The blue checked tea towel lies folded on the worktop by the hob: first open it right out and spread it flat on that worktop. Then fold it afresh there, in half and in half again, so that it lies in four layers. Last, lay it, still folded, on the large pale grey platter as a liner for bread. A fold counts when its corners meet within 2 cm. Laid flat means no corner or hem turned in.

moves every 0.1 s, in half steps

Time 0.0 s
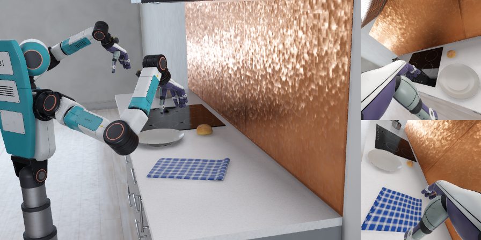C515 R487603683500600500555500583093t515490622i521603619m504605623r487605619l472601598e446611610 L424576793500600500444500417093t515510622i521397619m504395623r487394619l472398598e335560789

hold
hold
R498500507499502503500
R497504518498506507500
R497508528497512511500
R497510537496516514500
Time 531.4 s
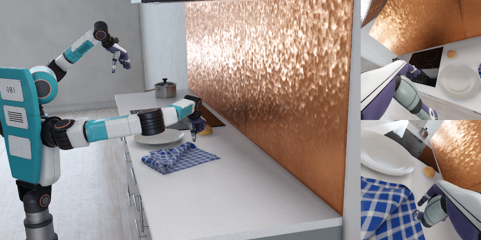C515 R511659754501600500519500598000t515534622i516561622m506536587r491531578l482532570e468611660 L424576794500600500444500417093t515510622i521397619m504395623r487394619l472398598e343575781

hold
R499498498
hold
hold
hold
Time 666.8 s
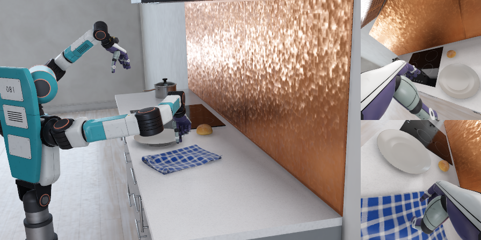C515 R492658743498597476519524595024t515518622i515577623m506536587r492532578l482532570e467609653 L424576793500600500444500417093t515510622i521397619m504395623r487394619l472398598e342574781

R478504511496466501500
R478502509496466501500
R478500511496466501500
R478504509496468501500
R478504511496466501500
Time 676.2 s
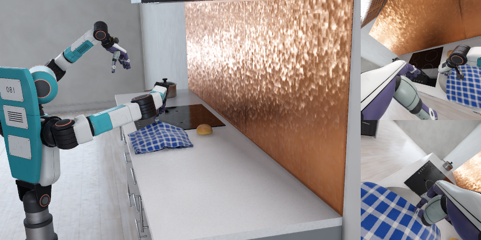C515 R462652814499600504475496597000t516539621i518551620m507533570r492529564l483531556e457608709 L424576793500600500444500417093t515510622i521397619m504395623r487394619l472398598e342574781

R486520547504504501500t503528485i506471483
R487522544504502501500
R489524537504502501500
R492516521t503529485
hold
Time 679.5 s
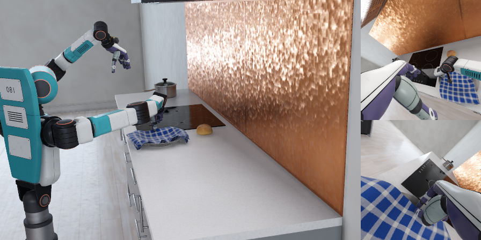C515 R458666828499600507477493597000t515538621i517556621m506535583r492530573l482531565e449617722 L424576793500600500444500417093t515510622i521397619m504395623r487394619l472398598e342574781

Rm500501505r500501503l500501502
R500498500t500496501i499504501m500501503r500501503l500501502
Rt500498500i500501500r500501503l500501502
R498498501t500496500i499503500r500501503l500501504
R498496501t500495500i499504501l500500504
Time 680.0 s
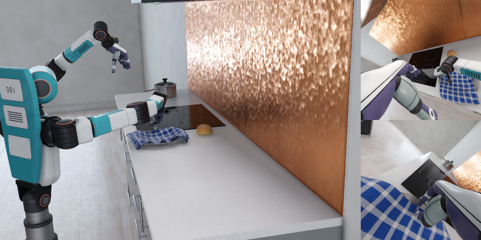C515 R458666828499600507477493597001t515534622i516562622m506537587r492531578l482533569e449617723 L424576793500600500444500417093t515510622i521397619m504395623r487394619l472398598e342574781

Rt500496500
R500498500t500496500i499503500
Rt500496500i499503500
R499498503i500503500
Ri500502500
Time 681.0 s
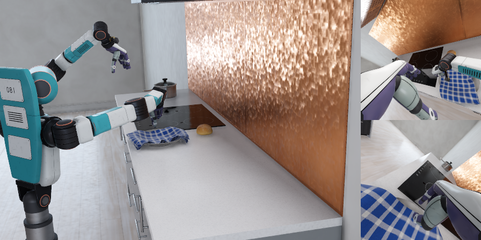C515 R458658829499600507477493597010t515527622i515568623m506537587r492532579l482532571e447614724 L424576794500600500444500417093t515510622i521397619m504395623r487394619l472398598e342575781

R512438471500504500500
R521450449500508500500
R530468429500510500500
R535484415503510501500e553478403
R539494407504510501500e550484395
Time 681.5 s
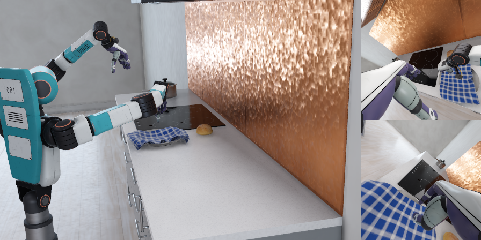C515 R465648812500600509485491598010t515527622i515568623m506537587r492532579l482532571e458605707 L424577793500600500444500417093t515510622i521397619m504395623r487394619l472398598e342575781

R541498405504510501500e543490398
R541496407504510501500
R541498407503510501500
R541500407503512501500
R541500407504512501500
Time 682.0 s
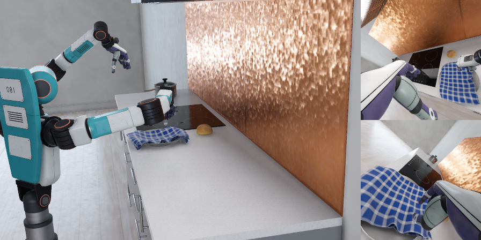C515 R477648786500599513496487599010t515527622i515568623m506537587r492532579l482532571e467605678 L424577793500600500444500417093t515510622i521397619m504395623r487394619l472398598e342574781

R541498405504510501500
R541498405503510501500e501514407
R541500407503512501500e496516411
R540498409504512501500e491518415
R529498434
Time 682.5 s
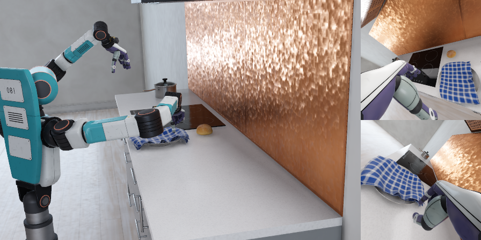C515 R488648761502598518506482598010t515527622i515568623m506537587r492532579l482532571e467610652 L424576793500600500444500417093t515510622i521397619m504395623r487394619l472398598e342575781

hold
R499500498
hold
hold
hold
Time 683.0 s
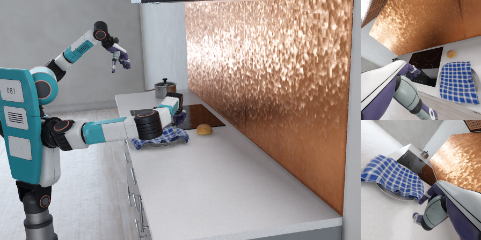C515 R488648759502598518506482598010t515527622i515568623m506537587r492532579l482532571e466611649 L424576793500600500444500417093t515510622i521397619m504395623r487394619l472398598e342575781

R523514520502510499500
R545530540504520499500
R553538546506524498500
R555536545508524498500
R555534545508522498500
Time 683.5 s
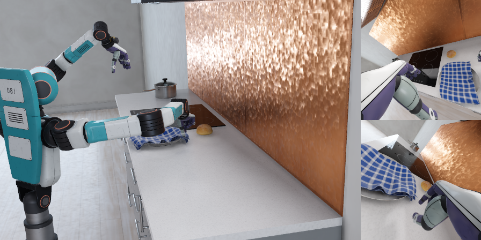C515 R499655769505598521522479595010t515527622i515568623m506537587r492532579l482532571e468612658 L424576793500600500444500417093t515510622i521397619m504395623r487394619l472398598e342575781

R553536546506522498500
R553536546506524498500e503502556
R550534543506522498500e499500555
R530520526505514496500
R511506509
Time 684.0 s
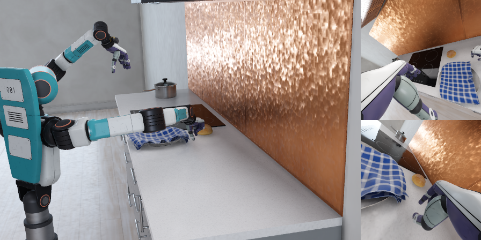C515 R512664780510597523538474589010t515527622i515568623m506537587r492532579l482532571e468613671 L424576793500600500444500417093t515510622i521397619m504395623r487394619l472398598e342575781

hold
hold
R495492510501500516500t501502500i500501500
R490484520504500530500t500505500i500498500
R489482525505498534500t500505500
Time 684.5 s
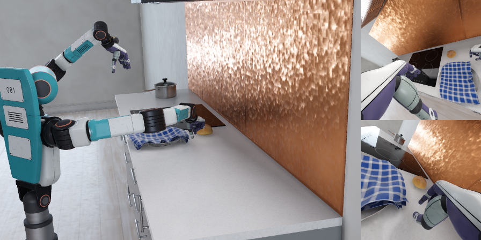C515 R511663782500597525541477588008t515529622i515568623m506537587r492532579l482532571e468614674 L424576793500600500444500417093t515510622i521397619m504395623r487394619l472398598e342575781

R488482523505498536500t500504500i500497500
R486486521505498536500t500504500i500496499
R485494518507498534500t500504500i501496499
R485508511505500528500t500504500i500498500
R487518504505500522500t500503500i500502501
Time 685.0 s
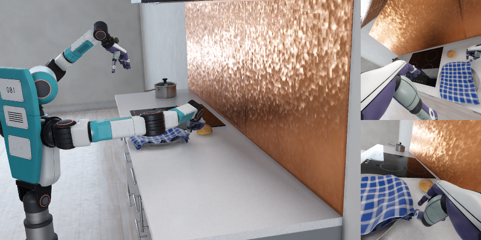C515 R506661787469591530546487588000t515536622i516562622m506537587r492532579l482532571e468619682 L424576793500600500444500417093t515510622i521397619m504395623r487394619l472398598e342575781

R492524501504500511500t500502500
R497530499i500498500
R498528501i501496499
R494528500i501495499
R490524501e502504499
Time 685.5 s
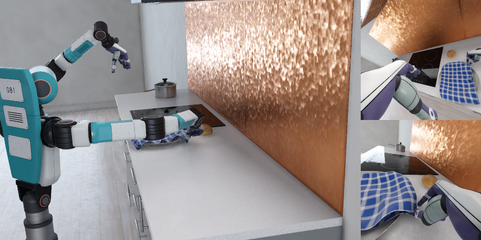C515 R504669788465588531546488588000t515538622i517560622m506537587r492532579l482532571e468624683 L424576793500600500444500417093t515510622i521397619m504395623r487394619l472398598e342575781

R488522502i499504501e502502499
R484514503e500498494
R482512502i499503500e503500495
R482506504i500497499
R482506504i500499500
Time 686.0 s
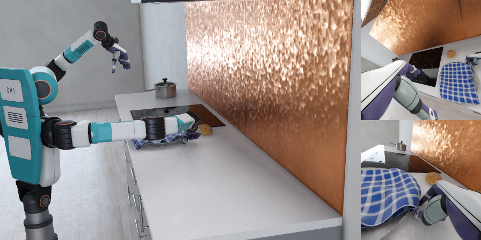C515 R500673789465588531546488588000t515538622i516562622m506537587r492532579l482532571e468624682 L424576793500600500444500417093t515510622i521397619m504395623r487394619l472398598e342575781

R489500504i500503501
Ri500502501
Ri500498500
Ri500496499
Ri501495499
hold
R506498498i500503501
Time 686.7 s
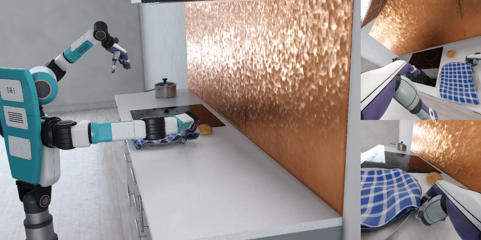C515 R499673789465588531546488588000t515538622i517559622m506537587r492532579l482532571e468624681 L424576793500600500444500417093t515510622i521397619m504395623r487394619l472398598e342575781

R515500495i499504501
R521500493
R523500493i500497499
R525498494i501496499
R531498492i500499500
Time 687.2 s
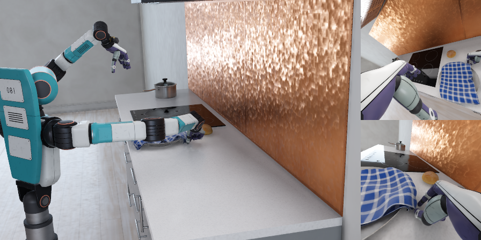C515 R506673787465588531546488588000t515538622i516560622m506537587r492532579l482532571e468625683 L424576793500600500444500417093t515510622i521397619m504395623r487394619l472398598e342575781

R533498491i499504501
R533494491
R531482492499502492500i500499500
R529470493499504484500i501496499
R519474494498502486500i501495499
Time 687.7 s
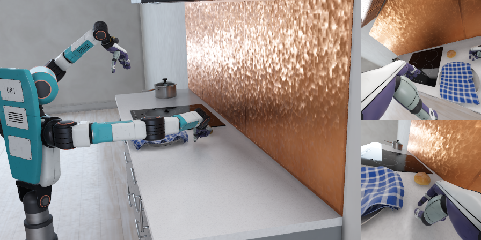C515 R515669785472591531547485587000t515538622i516560622m506537587r492532579l482532571e467625686 L424576793500600500444500417093t515510622i521397619m504395623r487394619l472398598e342575781

R507488496
R502498499499500498500i499504501
hold
Ri500503500
Ri501497499
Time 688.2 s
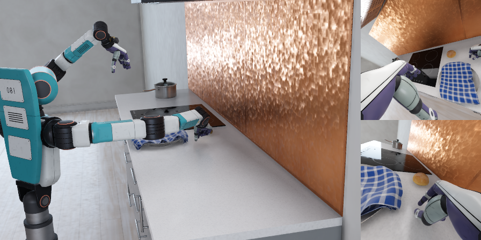C515 R515669785473591530546485587000t515538622i516562622m506537587r492532579l482532571e467624686 L424576793500600500444500417093t515510622i521397619m504395623r487394619l472398598e342575781

Ri500501500
Ri499504501
hold
Ri500501500
Ri501497499
Ri500498500
Ri500501500
hold
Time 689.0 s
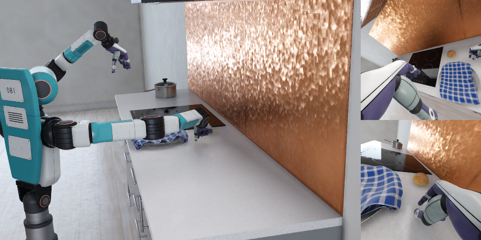C515 R515669785473591530546485587000t515538622i516564623m506537587r492532579l482532571e467624686 L424576793500600500444500417093t515510622i521397619m504395623r487394619l472398598e342575781

Ri500499500
Ri500496499
Ri500495499
hold
Ri500503501
hold
Ri500501500
Ri500496499
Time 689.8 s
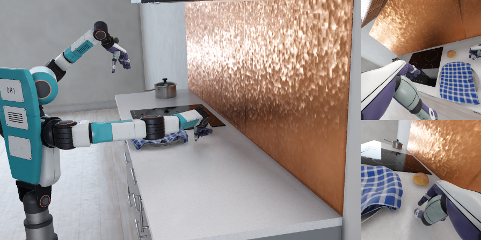C515 R515669785473591530546485587000t515538622i516562622m506537587r492532579l482532571e467624686 L424576793500600500444500417093t515510622i521397619m504395623r487394619l472398598e342575781

Ri500498500
Ri500503500
Ri500503501
Ri500498500
Ri500496499
Ri501495499
Rt501507498i501495499m500499499r500499499
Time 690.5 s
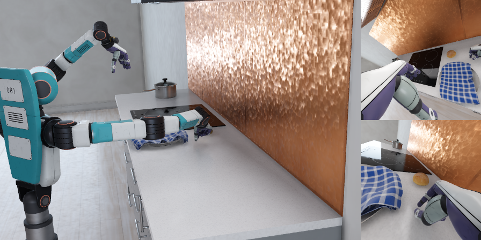C515 R515669785473591530546485587000t515538622i517558621m506537587r492532579l482532571e467624686 L424576793500600500444500417093t515510622i521397619m504395623r487394619l472398598e342575781

R493492498503496491500t500501500i500502501
R489482497506488479500t499480503i498520502
R486478496506484473500t499464502i498534501
R484478497507484470500t500467499i499532498m500500501e507486468
R484478497507484470500t500477498
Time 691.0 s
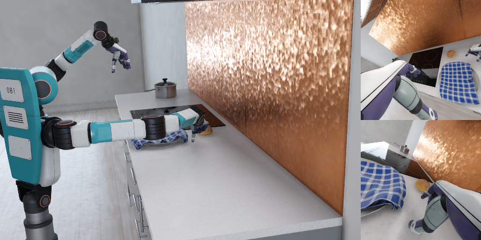C515 R513664785490594533531472591042t515506623i515591622m506536587r492531578l482532570e468622679 L424576793500600500444500417093t515510622i521397619m504395623r487394619l472398598e342575781

R484480495508484472500t500489498
R484486497507484475500
R485488499507484475500
R485490499507486483500
R485494499506488494500
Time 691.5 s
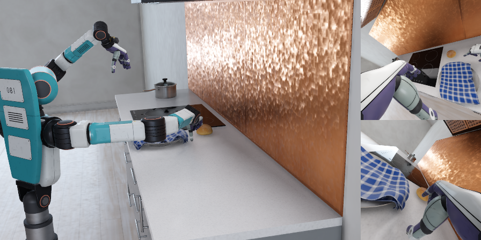C515 R509661784504592538511461592052t515499622i515596621m506536587r492531578l482532570e469622672 L424576793500600500444500417093t515510622i521397619m504395623r487394619l472398598e342575781

R485500501506490500500
R484502503507490502500
R484504503507488502500
R484504503506488500500
R484506503506490500500
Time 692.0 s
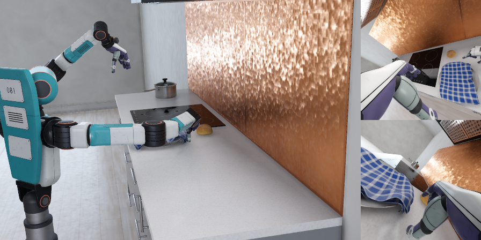C515 R505662785500590544502456590052t515499622i515596621m506536587r492531578l482532570e469626671 L424576793500600500444500417093t515510622i521397619m504395623r487394619l472398598e342575781

R484506503506490500500
R486506502506490500500
R486504502506490500500
R484504503506490500500
R484506503507488502500
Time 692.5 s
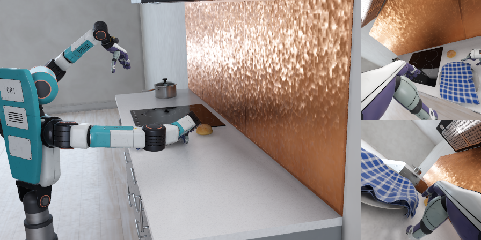C515 R501663786496587549494451587052t515499622i515596621m506536587r492531578l482532570e469631671 L424576793500600500444500417093t515510622i521397619m504395623r487394619l472398598e342575781

R484506503507488502500
R487506504506490500500
R485506505506490500500
R484504503506490500500
R490504501504492501500
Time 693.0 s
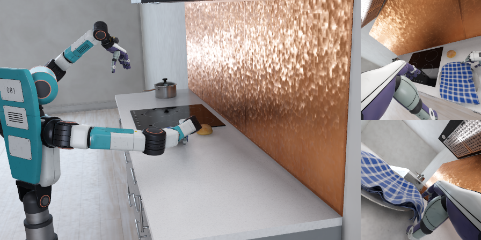C515 R497665788490584554485445582052t515499622i515596621m506536587r492531578l482532570e468635673 L424576793500600500444500417093t515510622i521397619m504395623r487394619l472398598e342575781

R496500501
hold
hold
R492502509499500498500
R488504521
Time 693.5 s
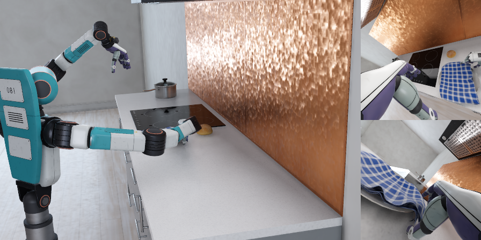C515 R495666789489584554484445582052t515499622i515596621m506536587r492531578l482532570e468636674 L424576793500600500444500417093t515510622i521397619m504395623r487394619l472398598e342575781

R487506525e499494521
R489506525e499494521
R495502523e497500524
R499502521
R500498521
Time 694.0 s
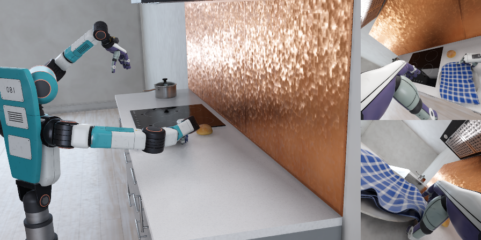C515 R494667796490584553484446582052t515499622i515596621m506536587r492531578l482532570e467636680 L424576793500600500444500417093t515510622i521397619m504395623r487394619l472398598e342574781

R503498516
R507498508
R511500503
R515498499e497508509
R514496498e498508507
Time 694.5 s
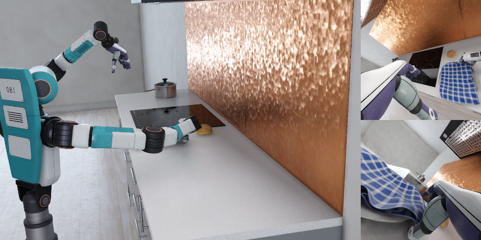C515 R497667798490584554484445582052t515499622i515596621m506536587r492531578l482532570e466637684 L424576793500600500444500417093t515510622i521397619m504395623r487394619l472398598e342575781

R514496498499502498500e500502506
R514494498500504500500e499500503
R513494496
R511496496500504500500
R513494500
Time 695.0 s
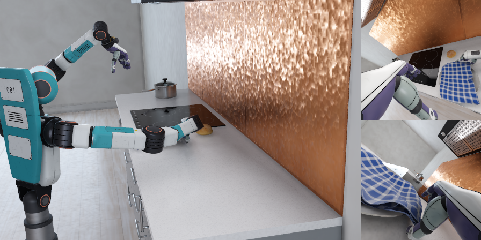C515 R501666797491584554486446583052t515499622i515596621m506536587r492531578l482532570e466637685 L424576793500600500444500417093t515510622i521397619m504395623r487394619l472398598e342575781

R514494498500504500500
R514494498500506500500
R516494497
R516494499500504500500
R516494499500506500500
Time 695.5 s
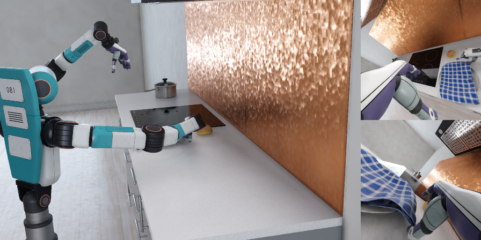C515 R505665797493584554489446583052t515499622i515596621m506536587r492531578l482532570e466636686 L424576793500600500444500417093t515510622i521397619m504395623r487394619l472398598e342575781

R522496495499508498500
R522496491499506498500
R515496481500504500500
R503494472
R494494462500502500500
